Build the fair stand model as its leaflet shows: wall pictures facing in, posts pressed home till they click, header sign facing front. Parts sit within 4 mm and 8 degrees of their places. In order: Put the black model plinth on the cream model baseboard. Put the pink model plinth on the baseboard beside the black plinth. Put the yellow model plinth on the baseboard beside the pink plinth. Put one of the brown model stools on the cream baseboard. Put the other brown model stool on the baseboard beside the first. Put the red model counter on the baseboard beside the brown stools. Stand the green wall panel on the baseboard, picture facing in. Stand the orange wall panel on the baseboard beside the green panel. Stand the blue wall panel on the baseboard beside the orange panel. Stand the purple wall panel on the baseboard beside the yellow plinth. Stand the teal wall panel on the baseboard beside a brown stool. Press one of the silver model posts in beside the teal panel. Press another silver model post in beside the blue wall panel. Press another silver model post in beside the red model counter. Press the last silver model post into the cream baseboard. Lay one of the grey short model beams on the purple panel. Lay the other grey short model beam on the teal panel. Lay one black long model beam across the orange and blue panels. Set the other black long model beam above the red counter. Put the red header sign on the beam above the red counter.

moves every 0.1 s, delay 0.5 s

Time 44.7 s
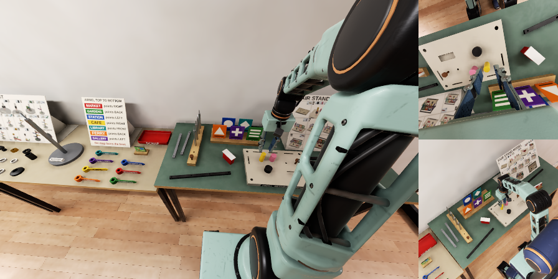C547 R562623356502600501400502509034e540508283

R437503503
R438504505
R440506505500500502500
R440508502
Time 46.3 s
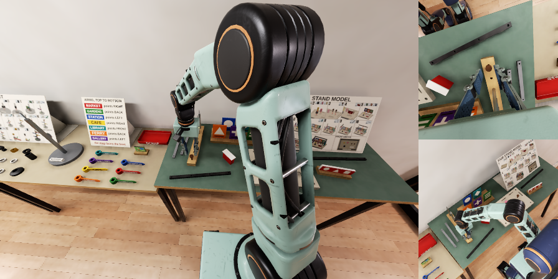C547 R479634361501600499400501509034e515516298

R500520500
R499515500
R499508500
hold
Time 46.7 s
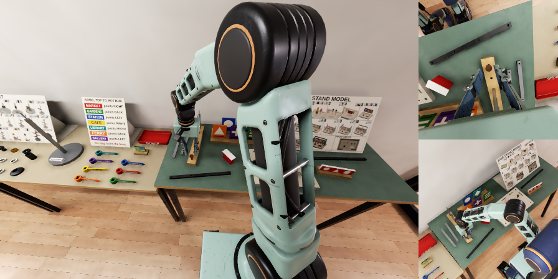C547 R479634361500600500400500509034e515516298

hold
R500500500500500500475
R500500500
hold
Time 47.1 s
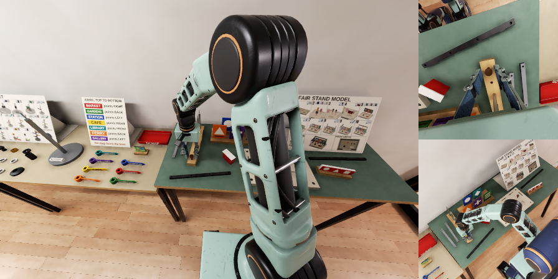C547 R478642361500600499400501509034e514518301

hold
hold
hold
R500499500
R500494500
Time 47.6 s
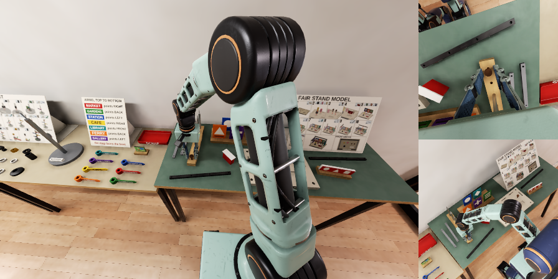C547 R478642361500600499400500509026e514518301

R500488500
R500484500
R500485499
R500491499
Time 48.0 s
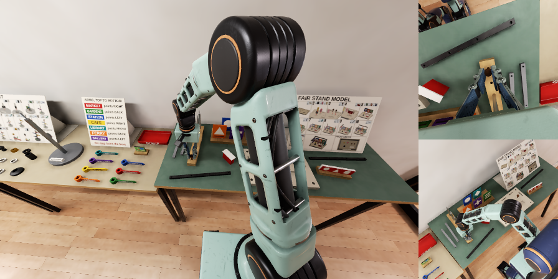C547 R478642361500600499400500509018e514518301

hold
hold
R500500500
R501498500
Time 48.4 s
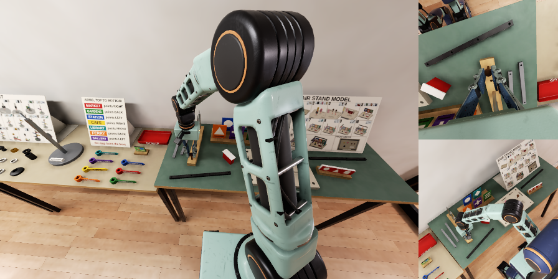C547 R478638361500600500400500509018e515517299

R504493500500499500500
R511486500500498500500
R524481498500497500500
R537480497500495500500
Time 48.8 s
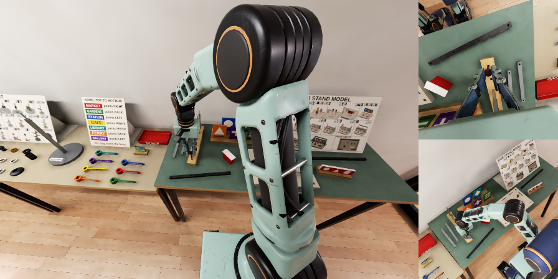C547 R478635361500600499400500509018e515516298

R548481498500493500500
R554484500500491500500
R559488499499490500500
R562491497499489499500
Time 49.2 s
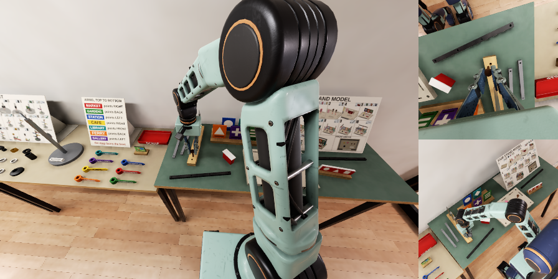C547 R482631361500600500400500507018e517515296

R563493497500488499500
R561496498500487499500
R562499498500487499500
R564502499500487499500
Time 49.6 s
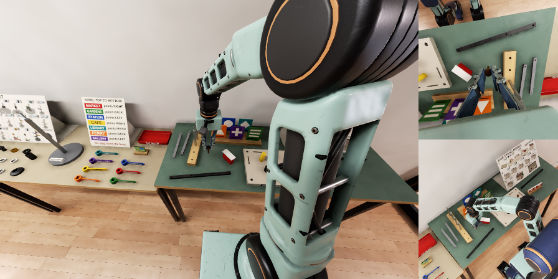C547 R503623360499600500400499495018e526510288

R564502499500487500500
R563502499500487500500
R562502498500487499500
R563503497500487499500
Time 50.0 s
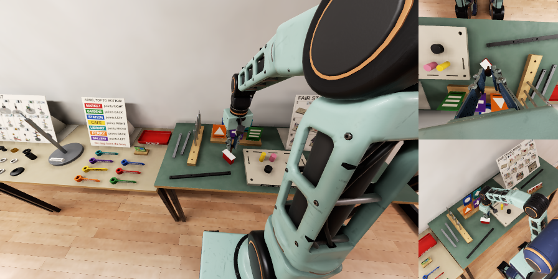C547 R530621358499600500403499477018e533507282

R562504496501488499500
R562506494501489499500
R558512495500490499500e518509517
R553519497500492499500
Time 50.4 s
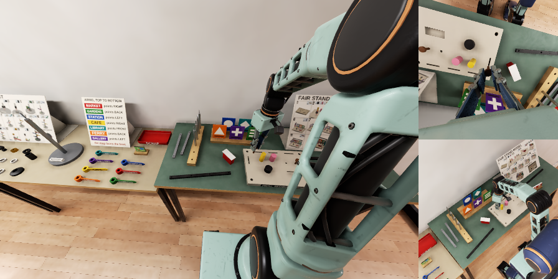C547 R558622357499600500409499458018e539508283

R539525499500494500500
R525527498500495499500
R512525499
R503519499501499499500
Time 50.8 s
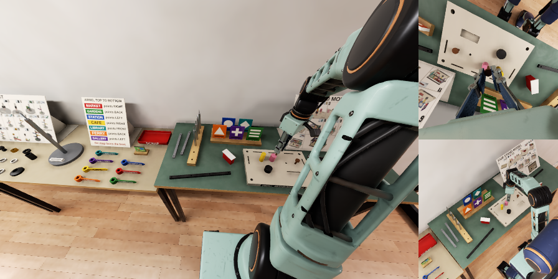C547 R584624354499600500418499443018e547510287

R500510499
hold
R499500500
hold
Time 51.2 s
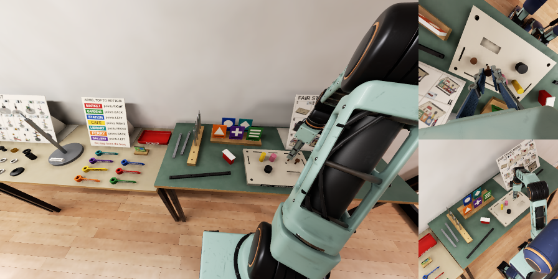C547 R600635353499600500423499436018e556515295

hold
R499500502
R499500503
R499500503
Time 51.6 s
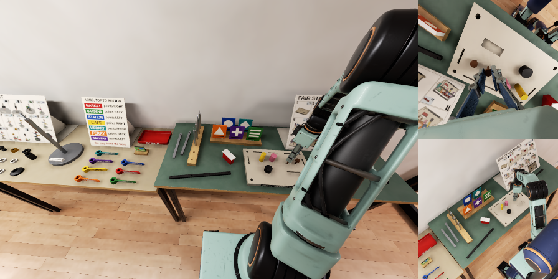C547 R600639353499600501423500436018e557517297

R500501501
R500503500
R500505500
hold
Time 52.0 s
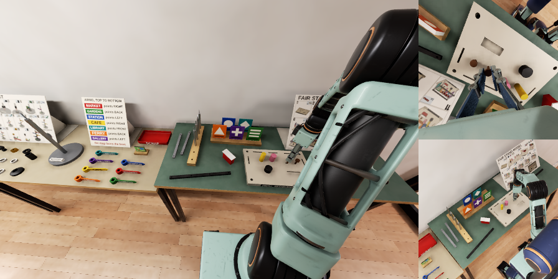C547 R600639353499600501423500436018e557517297

hold
hold
R500505500
R500510501
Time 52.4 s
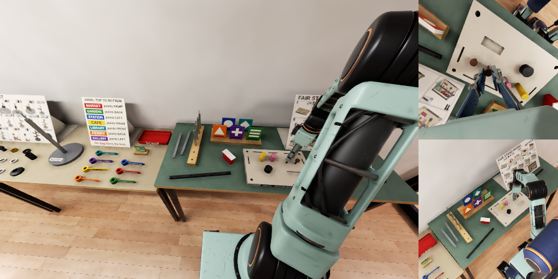C547 R600639354499600500423500436018e558517298

R500508501
R500502500500500500517
hold
hold
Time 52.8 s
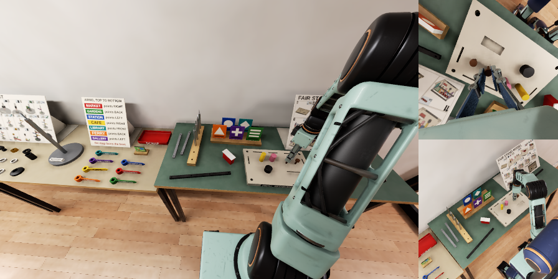C547 R600640354499600501423500436018e558517298

hold
hold
hold
R501492500
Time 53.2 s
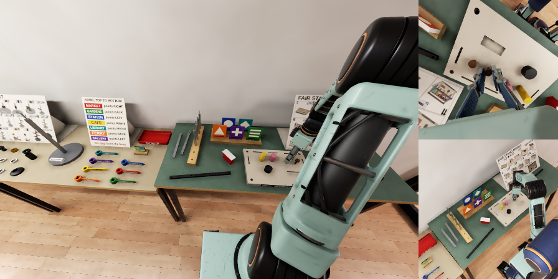C547 R600643354499600500423500436024e559518299

R500483500500500500513
R495476501
R486475503
R473477506500501500500
R460482507
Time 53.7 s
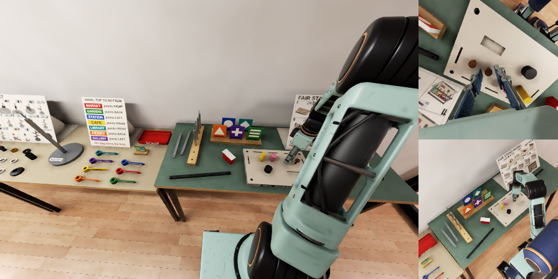C547 R600643354499600500423500436035e559518299

R450486506499501500500
R444488506499502500500
R441490507500502500500
R438493509500502500500
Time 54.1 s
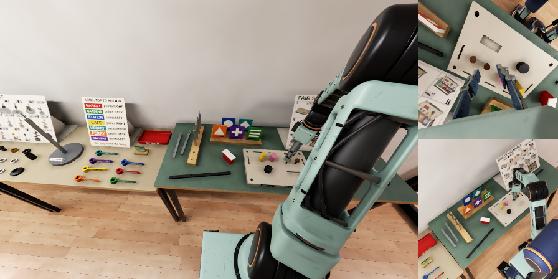C547 R596632355499600501423500436048e553514294

R440499509500502500500
R439506507500502500500
R439511505500502500500
R442514505499502501500
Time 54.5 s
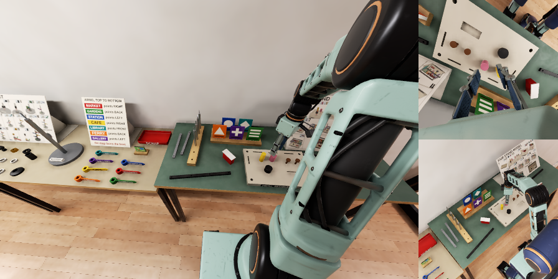C547 R577627358500600500422500438048e546511290

R449515504
R461515503500501501500
R476514502
R488513501
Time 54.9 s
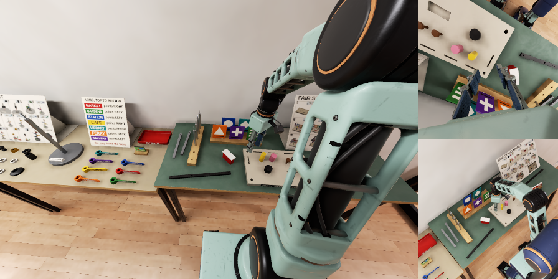C547 R550626362501600500420501440048e538509288

R496508500
R499503500
hold
hold
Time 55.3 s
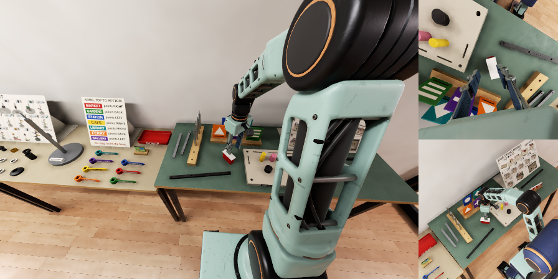C547 R529632364501600499418500442048e533511293

R501509500
R502517500
R502519500
R501514500
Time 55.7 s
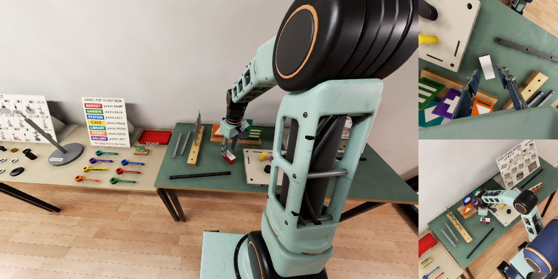C547 R525636364500600500418500442048e532512295

R500508500
hold
hold
R500500500500501500469
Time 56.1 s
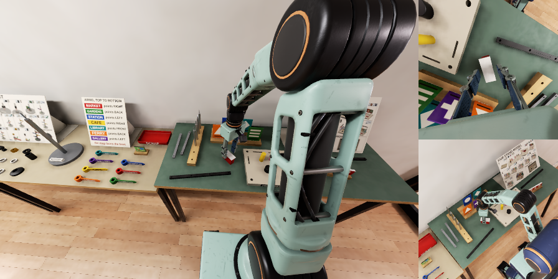C547 R526641364500600499418500442048e532513297

R500500500
hold
hold
hold
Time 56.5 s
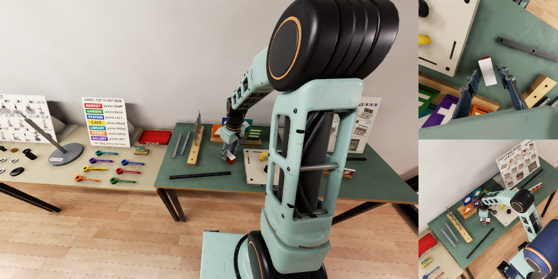C547 R526644364500600500418500442048e532515300

hold
R500499500
R500493500
R500488500
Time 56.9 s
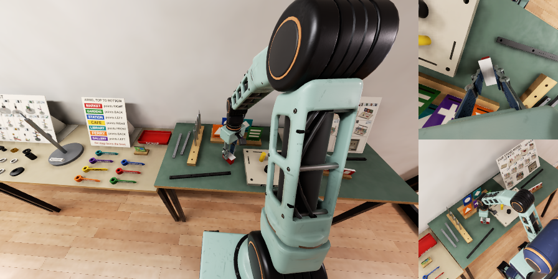C547 R526644364500600500418500443029e532515300

R500491500
hold
hold
hold
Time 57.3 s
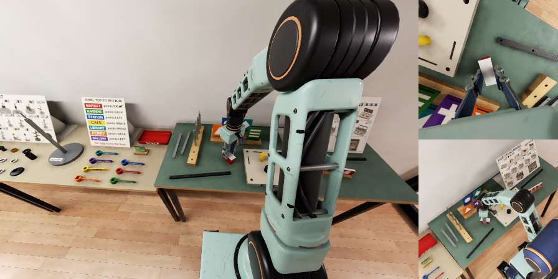C547 R526644364500600500418500443028e532515299

R504493498500498500500
R509485495500497500500
R519479490500495500500
R529478486500492500500
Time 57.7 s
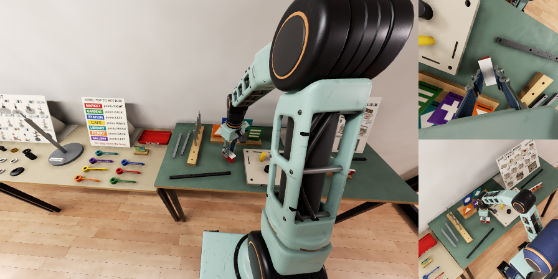C547 R526641364500600500418500443028e532514297

R542480483500487500500
R551483480500483499500
R556488479499481499500
R558492479499480499500
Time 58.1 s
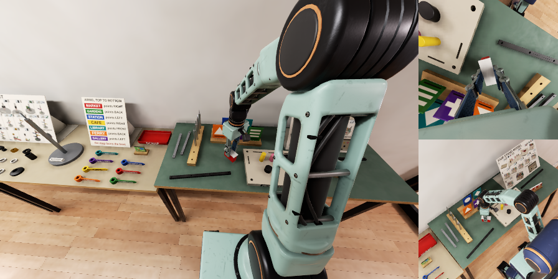C547 R529636362500600500420500440028e533512295

R559497480499479500500
R560501481500478500500
R560503483500478499500
R561503484500479499500
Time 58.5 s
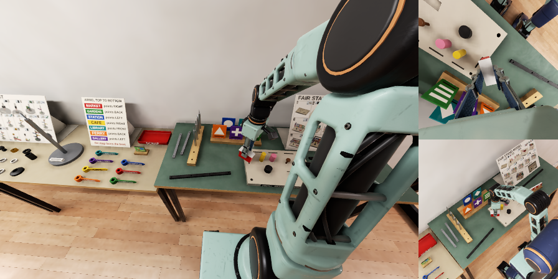C547 R548628354500600501434501425028e538508284

R560506487500482499500
R555510490500485499500
R543512494500488499500
R529513496500492499500
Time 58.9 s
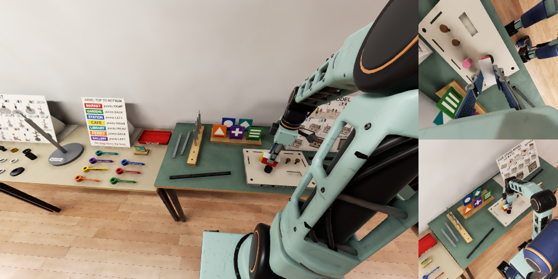C547 R573627345499600500461500408028e543507280

R516516498
R507517500
R501510501
hold
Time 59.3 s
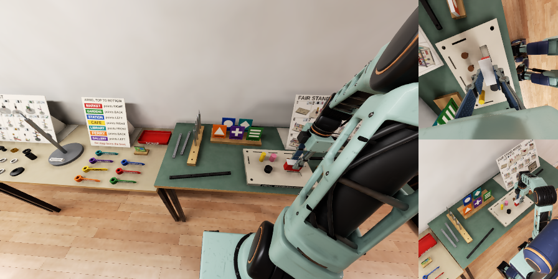C547 R598631340499600500486500401028e552510283

R499500500
R500500500500499500500
hold
hold
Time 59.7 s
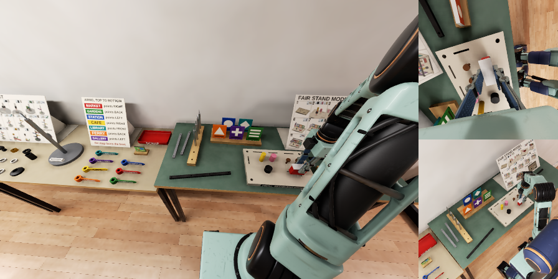C547 R604637339500600500491500400028e558513288

R498501499
R497502499
R497502500
R498503500
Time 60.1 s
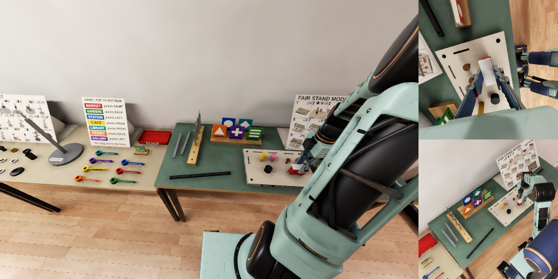C547 R604637339500600500491500400028e558513288

R499505500
R499507500
Re500502505
R499507500
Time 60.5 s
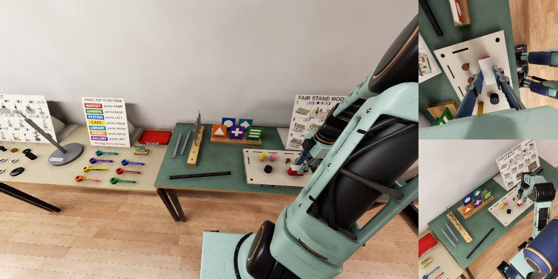C547 R604638339500600500491500400028e558513288

hold
hold
R499501500
R498496500
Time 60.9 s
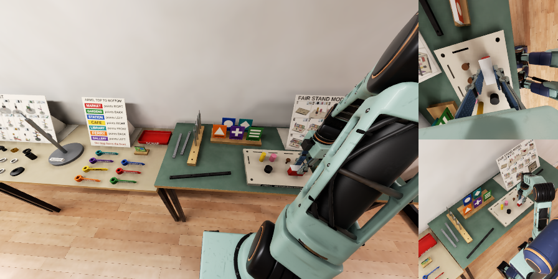C547 R604638339501600500491500400028e558513289

R498495500
R500497500
R501501500
R500503500
R500504500
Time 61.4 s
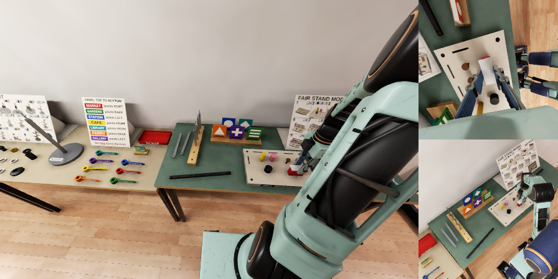C547 R603638339501600500492500400028e557513289

R500505500
R500504500
hold
hold
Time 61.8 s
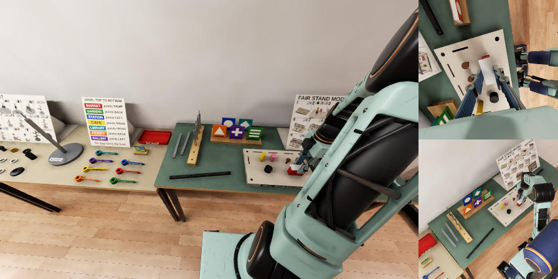C547 R603637339500600500491500400028e557513288

hold
R500501500
R500502500
R500502500
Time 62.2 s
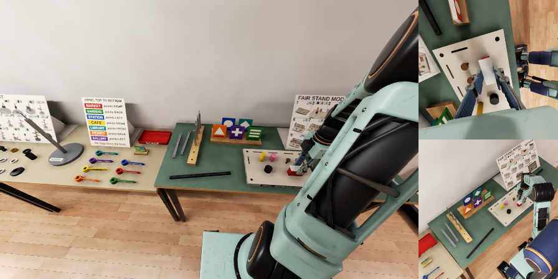C547 R603639339500600500491500400028e558513289

R500501500500500500517
hold
hold
hold
hold
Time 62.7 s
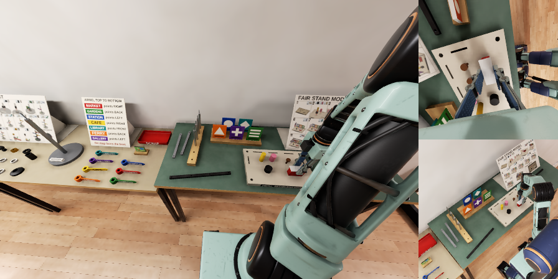C547 R603640339500600500491500400028e558513289

hold
R500492500
R499484501500500500479
R498476503
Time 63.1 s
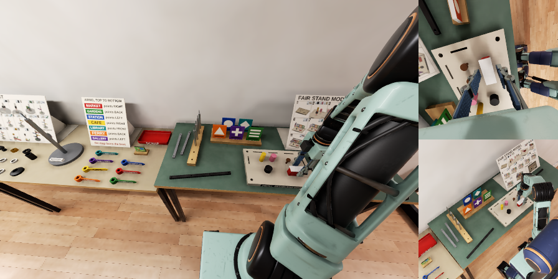C547 R603640339500600500491500400045e558513289

R496472508
R489473519500501500500
R482476530
R476479539
R473480545500501500500
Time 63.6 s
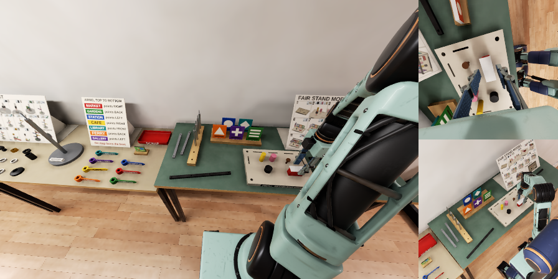C547 R603635339500600500491500400044e557512288

R472482546
R470482547500501500500
R467485547
R465489547500501500500
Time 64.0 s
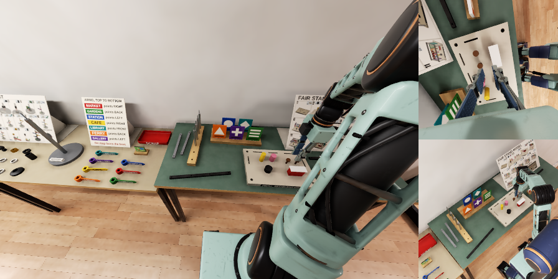C547 R597624349500600500490500400025e553511286

R465495546501501500500
R466500546501501500500
R471506539
R478511529
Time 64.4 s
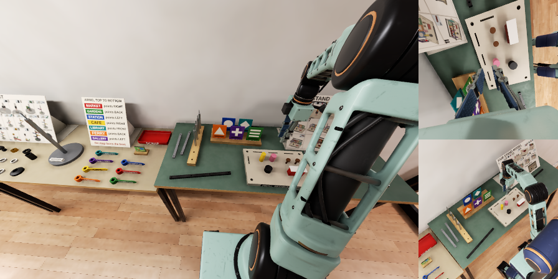C547 R585615369501600500489500401025e551513294

R487513518501501501500
R494512510
R498507504
hold
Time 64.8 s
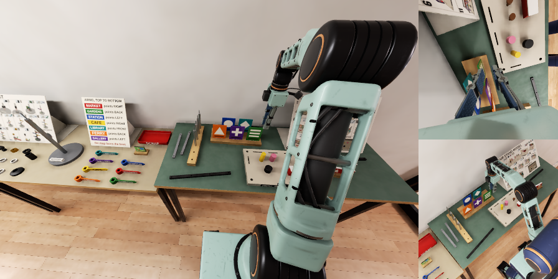C547 R570614389501600500487500401025e548520306

hold
hold
R502512500
R502523500500499500500
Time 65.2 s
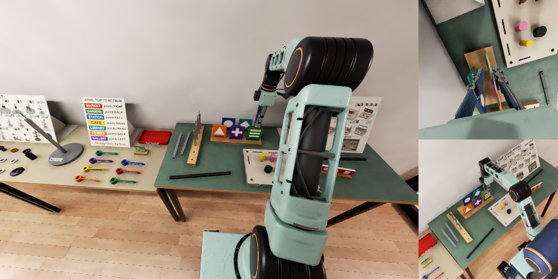C547 R565619396500600500487500401025e547525314

R502525499
R501519499
R500510499
hold
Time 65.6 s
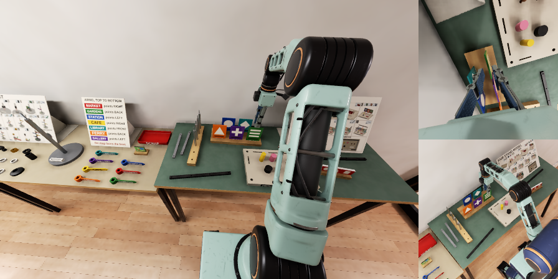C547 R565619396500600501487501401025e547525314

R500500500
hold
R500500500500500500476
R500500500
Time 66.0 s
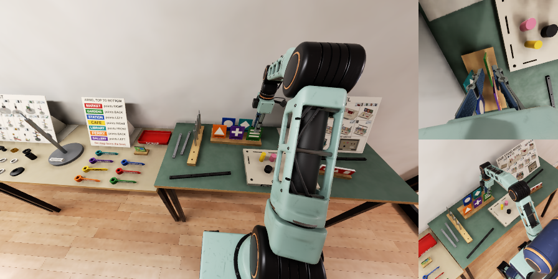C547 R566629396500600500488500401025e548527316

hold
hold
hold
hold
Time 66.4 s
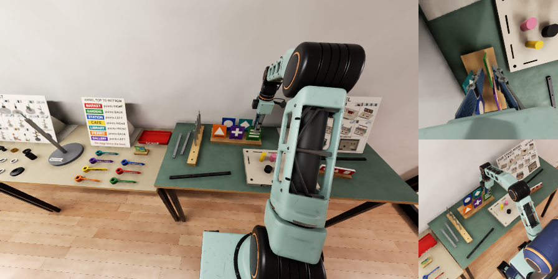C547 R566629396500600500488500401024e548528316

R500497500
R501491500
R501486500
R500484499
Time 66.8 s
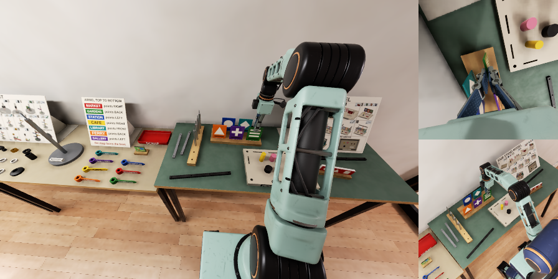C547 R566629396500600500488500401004e548528316

R499487499
hold
hold
hold
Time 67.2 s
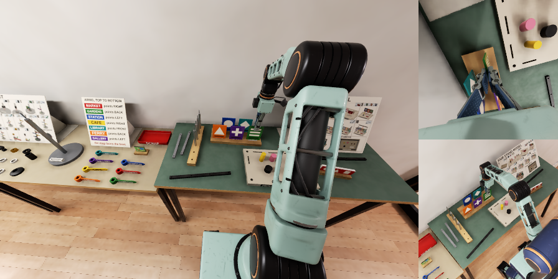C547 R566627396500600500488500401004e548527316

hold
R503493498
R507486495
R517481489
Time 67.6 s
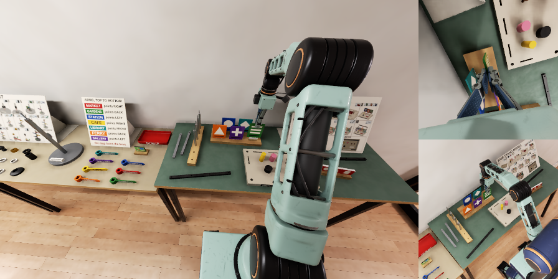C547 R566622396500600500488500401004e548526314

R526481482500499500500
R537483474
R543486470500499500500e509489480
R547493469e510492484
